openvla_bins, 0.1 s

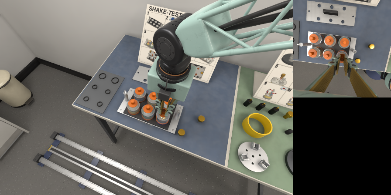R 71 50 626, 0 52 85, 92 33 -20, 15. Base. Camera 680, 0 -52 -86

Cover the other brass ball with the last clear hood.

128 129 129 128 128 128 13 128 128 128
